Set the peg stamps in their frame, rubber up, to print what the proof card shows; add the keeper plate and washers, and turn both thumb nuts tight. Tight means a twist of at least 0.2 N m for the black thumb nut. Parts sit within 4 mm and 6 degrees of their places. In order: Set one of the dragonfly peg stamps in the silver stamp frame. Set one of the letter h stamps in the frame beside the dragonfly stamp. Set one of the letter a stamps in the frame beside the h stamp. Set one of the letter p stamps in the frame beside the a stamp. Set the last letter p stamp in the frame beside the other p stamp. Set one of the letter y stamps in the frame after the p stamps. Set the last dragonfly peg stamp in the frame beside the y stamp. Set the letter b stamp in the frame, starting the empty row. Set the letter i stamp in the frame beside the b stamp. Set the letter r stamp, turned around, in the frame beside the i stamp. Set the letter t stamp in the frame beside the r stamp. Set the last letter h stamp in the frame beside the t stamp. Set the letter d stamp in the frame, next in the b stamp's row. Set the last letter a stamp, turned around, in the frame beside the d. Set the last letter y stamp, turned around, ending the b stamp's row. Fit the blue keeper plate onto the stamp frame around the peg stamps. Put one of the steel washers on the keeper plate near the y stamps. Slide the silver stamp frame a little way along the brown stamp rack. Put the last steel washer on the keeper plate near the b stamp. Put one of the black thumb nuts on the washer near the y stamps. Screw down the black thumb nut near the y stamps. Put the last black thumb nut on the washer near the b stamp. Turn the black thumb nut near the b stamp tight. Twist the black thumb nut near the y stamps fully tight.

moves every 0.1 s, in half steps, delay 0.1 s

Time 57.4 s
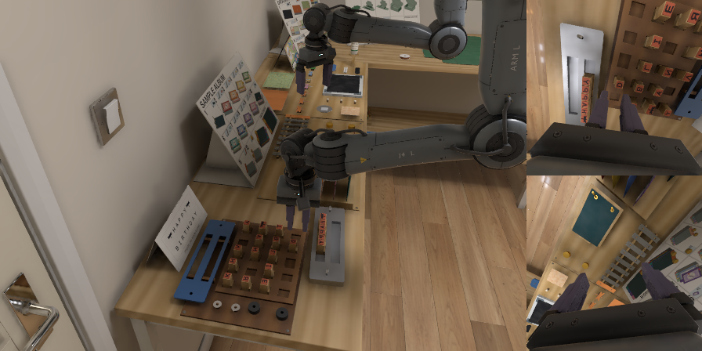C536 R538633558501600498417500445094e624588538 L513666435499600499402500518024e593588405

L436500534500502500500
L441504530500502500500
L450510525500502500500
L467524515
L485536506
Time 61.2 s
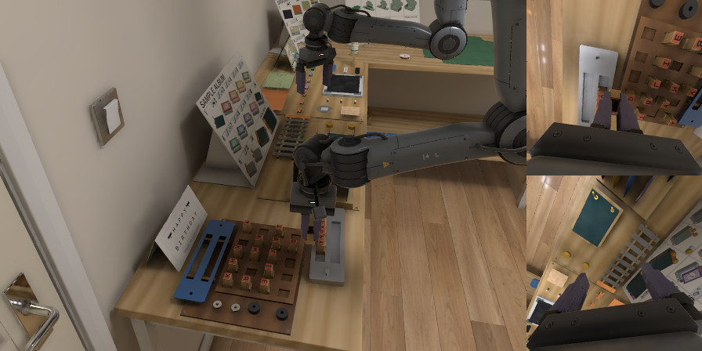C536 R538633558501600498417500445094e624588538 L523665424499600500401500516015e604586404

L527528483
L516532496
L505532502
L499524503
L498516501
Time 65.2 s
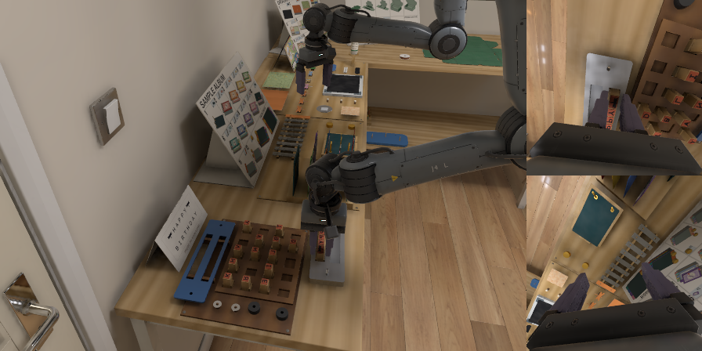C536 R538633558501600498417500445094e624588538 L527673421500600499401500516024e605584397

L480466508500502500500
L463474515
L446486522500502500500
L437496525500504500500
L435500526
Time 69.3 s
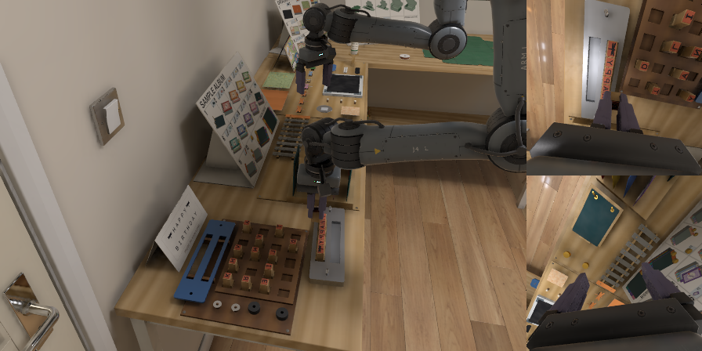C536 R538633558501600498417500445094e624588538 L529665443499600499402500518015e601586399

L558502526502498499500
L542514520
L527528515
L514536509
L504534505
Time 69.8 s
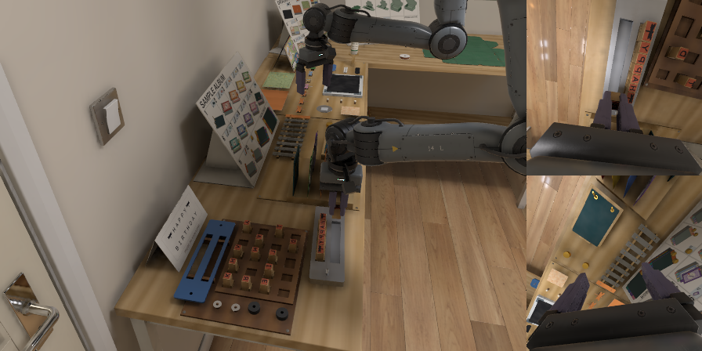C536 R538633558501600498417500445094e624588538 L541669449500600500401500517015e604583391

L501526504
L501518502
L500510500
hold
hold
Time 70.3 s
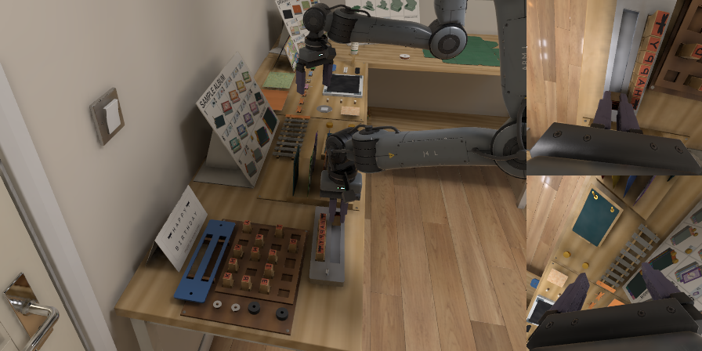C536 R538633558501600498417500445094e624588538 L541674449500600500401500517015e601583390

L499502503
L499504503498498501500
hold
L499504498500500500500
L500506500
L501506502
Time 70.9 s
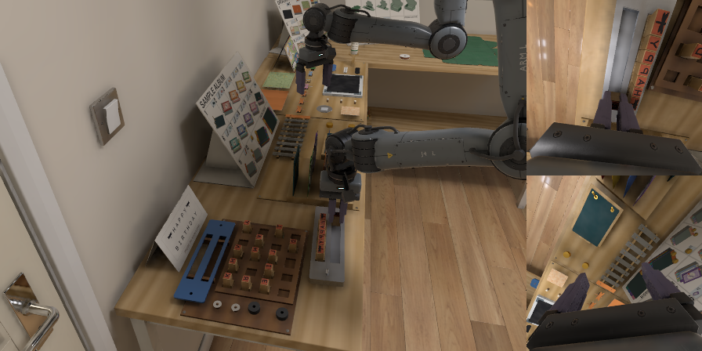C536 R538633558501600498417500445094e624588538 L541675449499600499401500516015e600583390

L501508502
L501510502
hold
L499502503
L499502503
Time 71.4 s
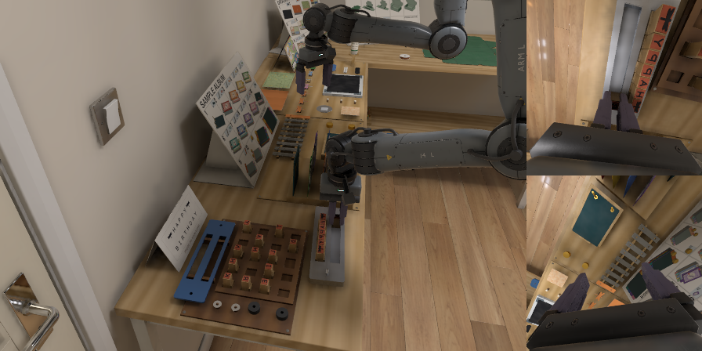C536 R538633558501600498417500445094e624588538 L542677450500600499401500516015e599584391

hold
hold
L499502503
L501504502
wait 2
L501502502500500500515
L501502502500500500509
hold
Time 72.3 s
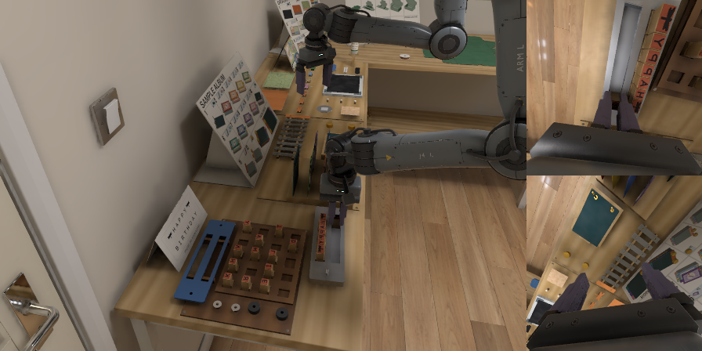C536 R538633558501600498417500445094e624588538 L541677450500600499401500516015e598584391

hold
hold
hold
hold
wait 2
L497486499
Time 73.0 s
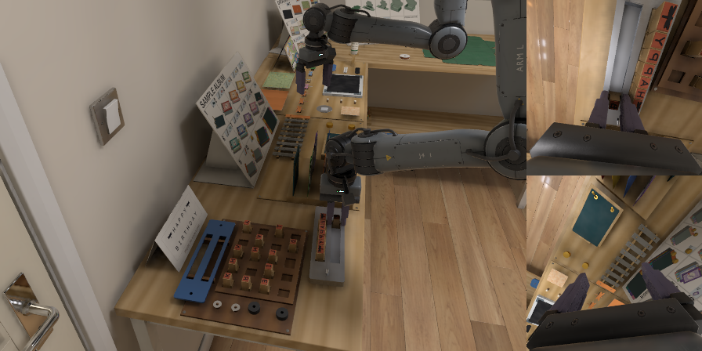C536 R538633558501600498417500445094e624588538 L542678450500600499401500516024e598584391

L497472499
L499462498
L499458496
L483466485
L467476472500502500500
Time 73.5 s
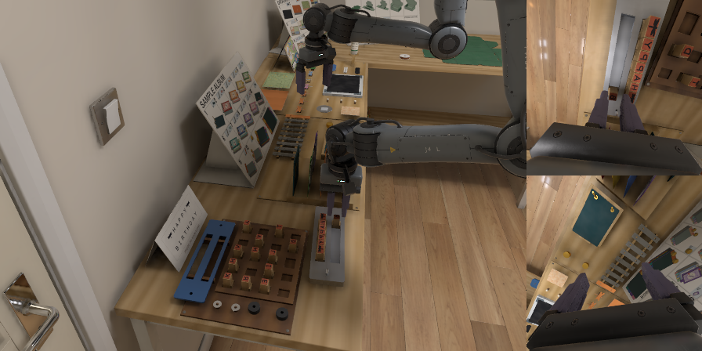C536 R538633558501600498417500445094e624588538 L541669449499600499401500516024e602583390

L454488460
L446496452
L440500447500502500500
L436502442
L435502440500502500500
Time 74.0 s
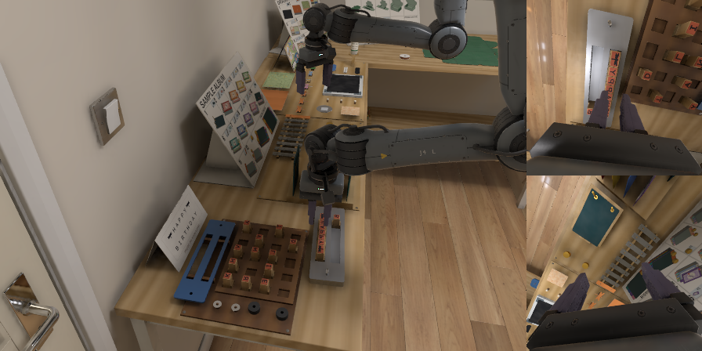C536 R538633558501600498417500445094e624588538 L526667436499600500402500518024e603585398

L435500440500502500500
L436498442500502500500
L436498442498502501500
L439498445498502501500
L444498445500502500500
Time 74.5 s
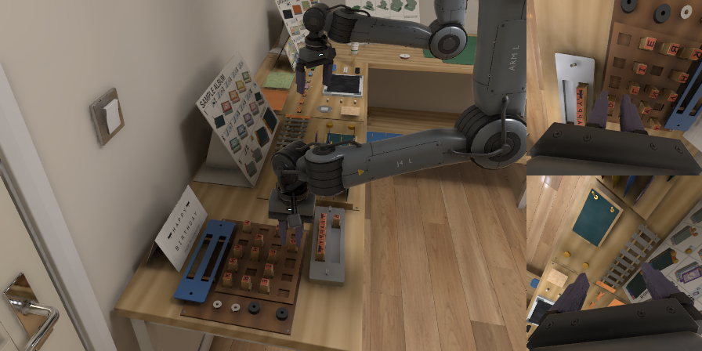C536 R538633558501600498417500445094e624588538 L508667420499600499402500520024e592588405

L450502451500502500500
L456508460
L470524473e468498485
L484538487e479498480
L496540495e486498480
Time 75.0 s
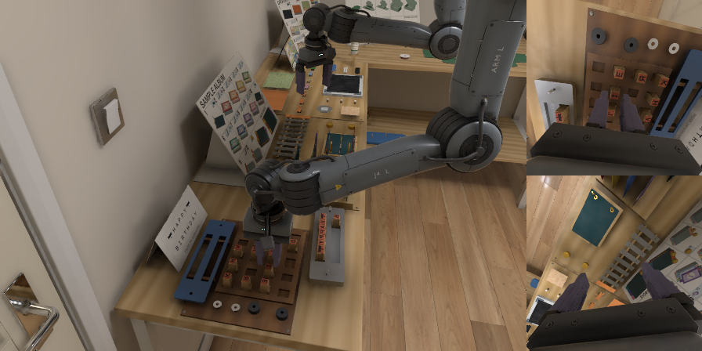C536 R538633558501600498417499445094e624588538 L497670410500600500402500521024e580588403

L499534498
L502528499
L502520499
L500508500
hold
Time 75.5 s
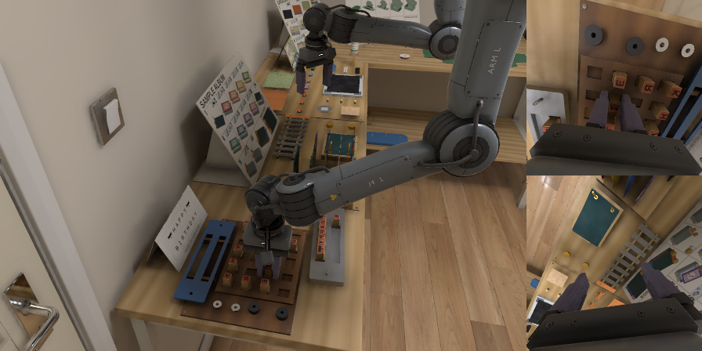C536 R538633558501600498417500445094e624588538 L497678409500600499402500521024e577588399

hold
hold
L500500500500500500476
hold
hold
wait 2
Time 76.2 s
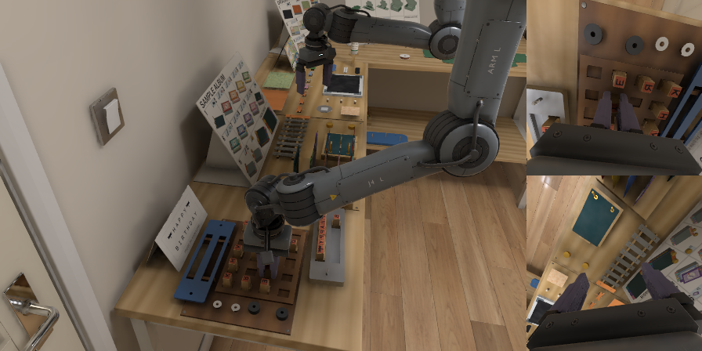C536 R538633558501600498417500445094e624588538 L497678409500600499402500521015e577588399

hold
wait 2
L500486500
L501472502
L501462502
L501458502
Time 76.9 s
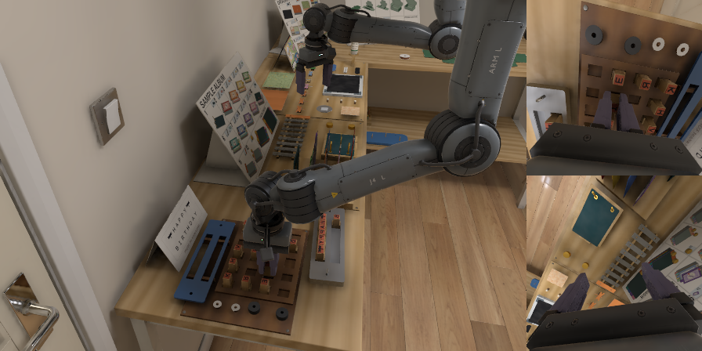C536 R538633558501600498417500445094e624588538 L497675409499600499402499521015e578588400

L508456510
L520462518
L537478528
L552494537500498500500
L562500546
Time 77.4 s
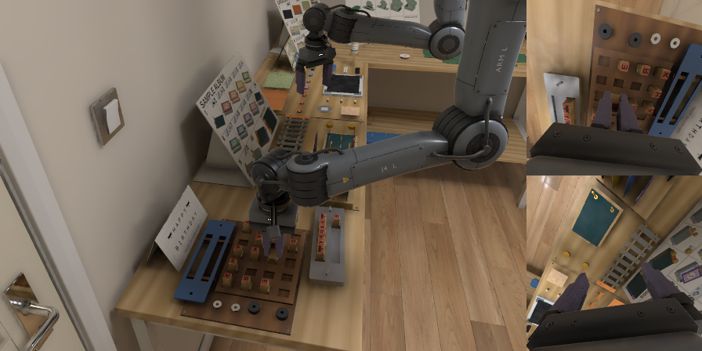C536 R538633558501600498417500445094e624588538 L501665413499600499402499521015e585589406

L566502551500498500500
L568502552
L569500550500498500500
L567500549502496499500
L565502549
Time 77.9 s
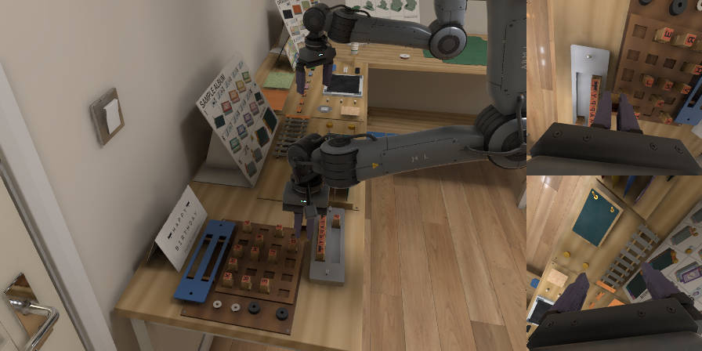C536 R538633558501600498417500445094e624588538 L518665425499600499402499519015e601586402

L560500547500498500500
L554498543500498500500
L548502539
L542508535
L531520524
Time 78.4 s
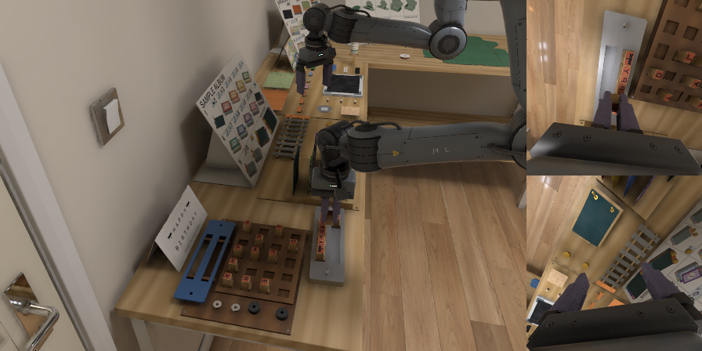C536 R538633558501600498417500445094e624588538 L536665439499600499401499516015e607582393

L519530514
L507532508
L500528506
L500524504
L501518502
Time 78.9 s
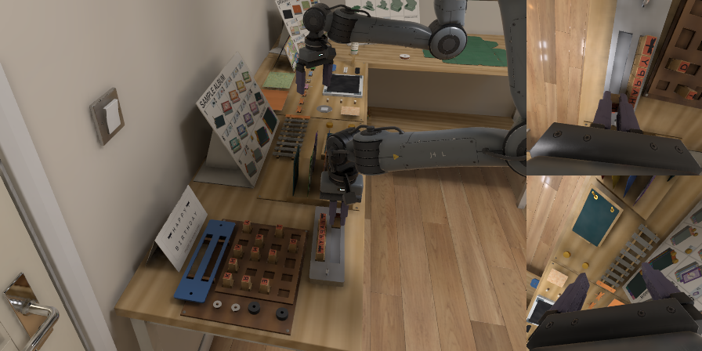C536 R538633558501600498417500445094e624588538 L540672443499600499401499517015e603582388

hold
hold
hold
L501502502
L501504502500498500500
L501504502
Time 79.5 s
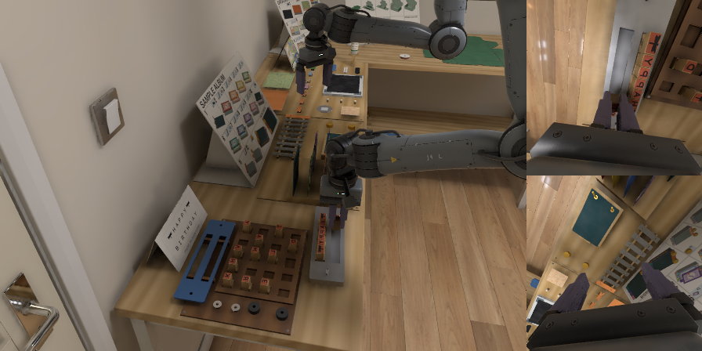C536 R538633558501600498417500445094e624588538 L541674444499600500401499517015e602582388

L501504502
L500506500
L500508500
L501508502e501502508
L501506502
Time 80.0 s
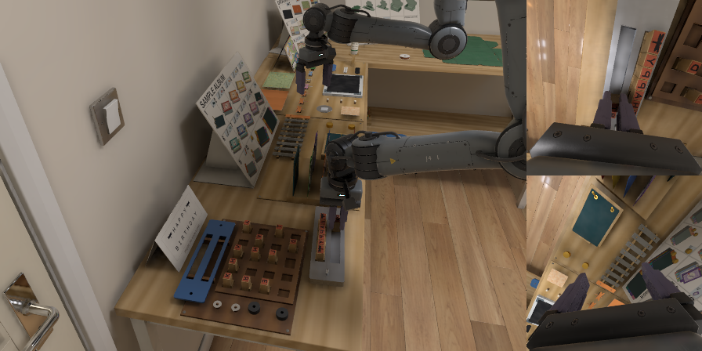C536 R538633558501600498417500445094e624588538 L541676444499600500401499516015e601583388

L501504502
L501502502
L501502504
hold
hold
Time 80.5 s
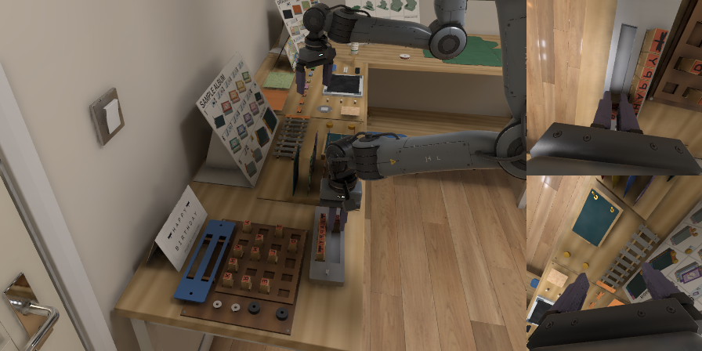C536 R538633558501600498417500445094e624588538 L541677444499600499401499516015e601583389

hold
L499504503
hold
hold
L501502504500500500514
L501502504500500500509
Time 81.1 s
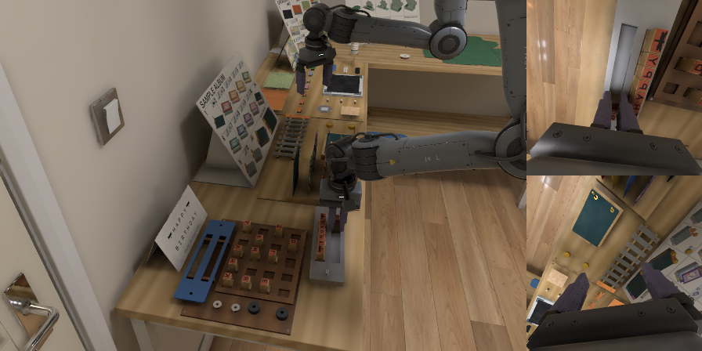C536 R538633558501600498417500445094e624588538 L541677444499600499401500516015e601583389

hold
hold
hold
L497500499
hold
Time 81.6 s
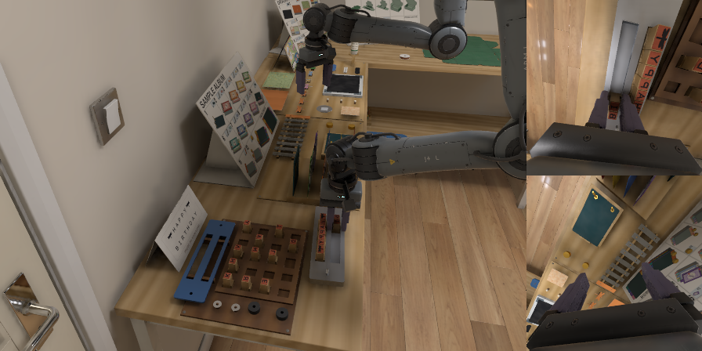C536 R538633558501600498417500445094e624588538 L541678445499600499401500516024e601583389

hold
hold
L500486500
L499470498
L499458498
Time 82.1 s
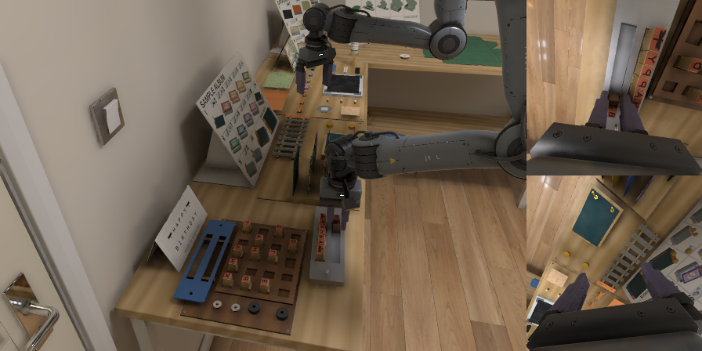C536 R538633558501600498417500445094e624588538 L541675445499600499401500516024e601583389

L499456496500498500500
L491466493500488500500
L482478488500476500500
L477488486500470500500
L477496486500466500500
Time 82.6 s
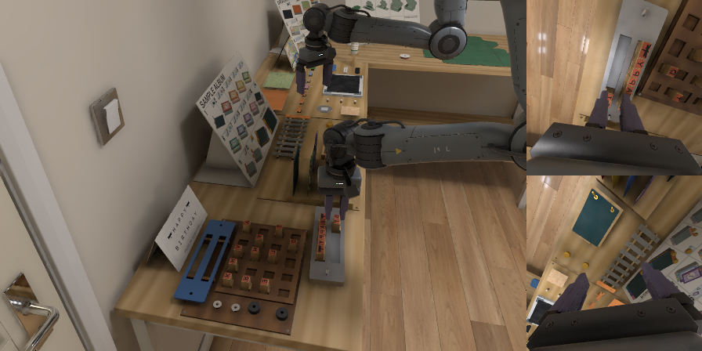C536 R538633558501600498417500445094e624588538 L538666443499600499400499503024e607582392

L481500484500466500500
L481500484500466500500
L479500485500464500500
L479500485500464500500
L479500485500466500500
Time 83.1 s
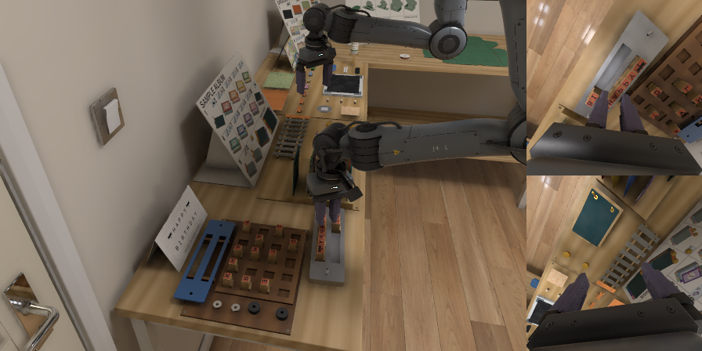C536 R538633558501600498417500445094e624588538 L532666438500600500405500470024e609583399

L479500485500466500500
L477500486498464501500
L479502485498464501500
L479500485500466500500
L479500485500466500500
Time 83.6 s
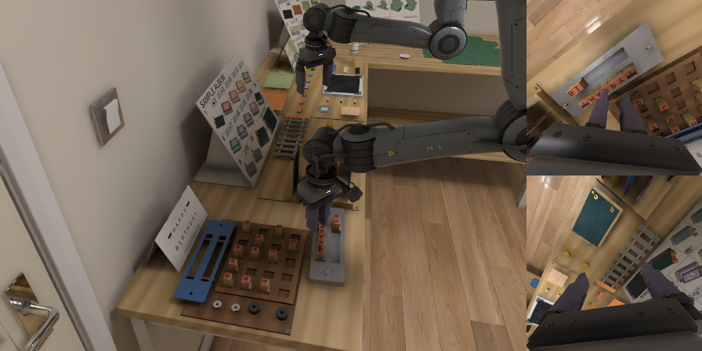C536 R538633558501600498417500445094e624588538 L526666434500600499420500440024e608584405

L479498485500466500500
L479498485500466500500
L480500487500466500500
L479500485500464500500
L479500485500464500500
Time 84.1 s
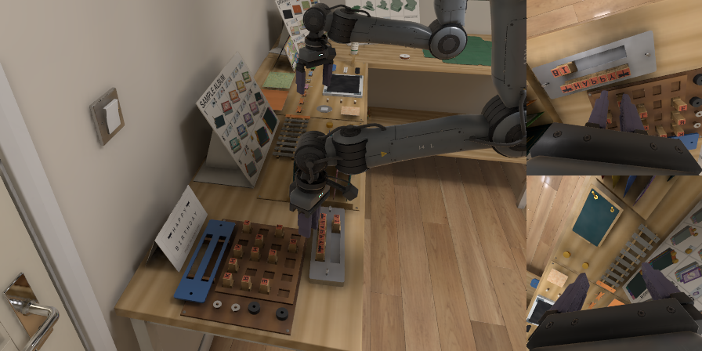C536 R538633558501600498417500445094e624588538 L520666430501600500445500417024e606586410

L479500485498466501500
L481500486498466501500
L481500484500464500500
L479500485500464500500
L480500487500466500500
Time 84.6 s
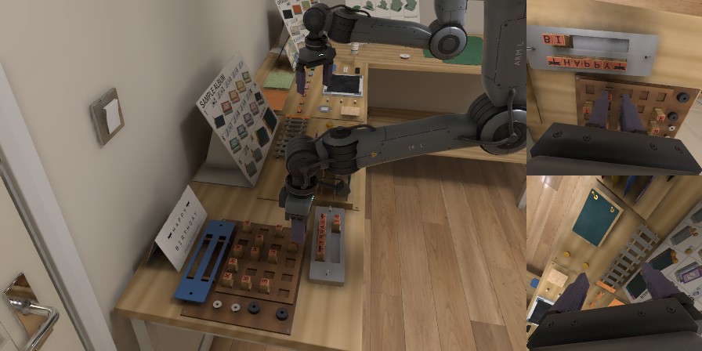C536 R538633558501600498417500445094e624588538 L514666425500600500476500403024e602587415

L479500485500466500500
L479502485500466500500
L477500486500466500500
L479500485500466500500
L479500485500464500500
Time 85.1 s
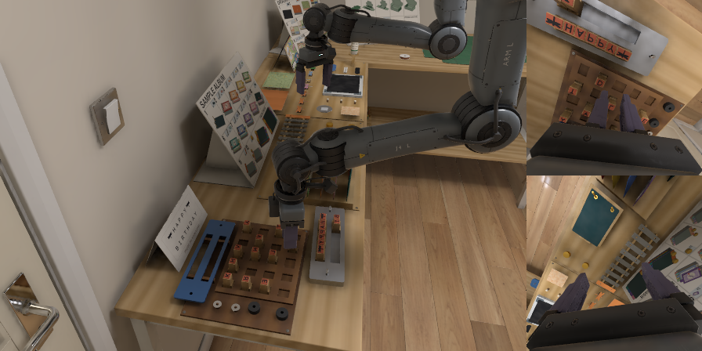C536 R538633558501600498417500445094e624588538 L507666421501600500509500400024e596588418

L480500482499464498500
L479498485498466501500
L479500485498466501500
L479502485500466500500
L477500486500466500500
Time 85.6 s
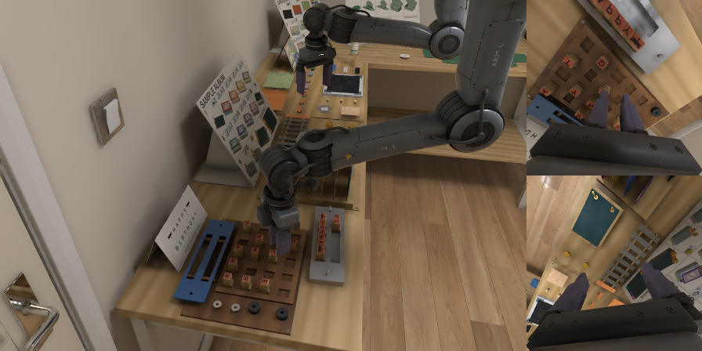C536 R538633558501600498417500445094e624588538 L502667417501600500542500409024e590589420

L479500485500464500500
L481500484500464500500
L480500487500466500500
L479500485500466500500
L481500484500466500500
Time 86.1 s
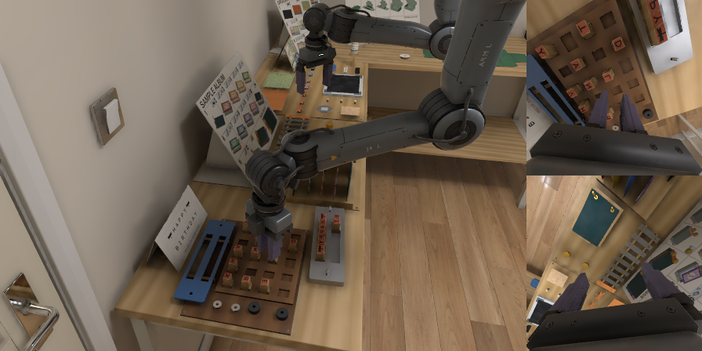C536 R538633558501600498417500445094e624588538 L496667412501600501570500429024e582589423

L479498485500466500500
L479498485500464500500
L479498485498464501500
L479500485497466499500
L478500483500466500500
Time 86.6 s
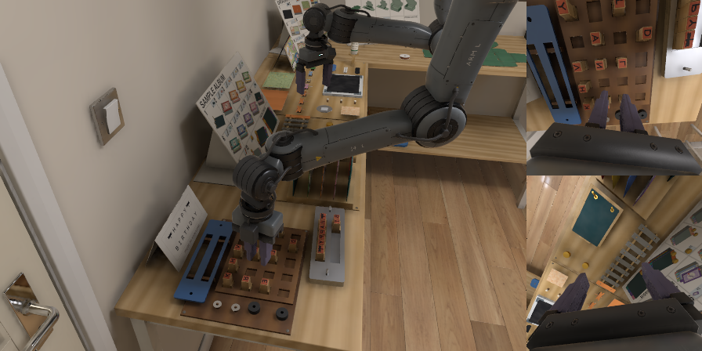C536 R538633558501600498417500445094e624588538 L491666408500600501589500453024e575589425

L475502482500468500500
L478508483500472500500
L481522486500482500500
L487538490
L495542498
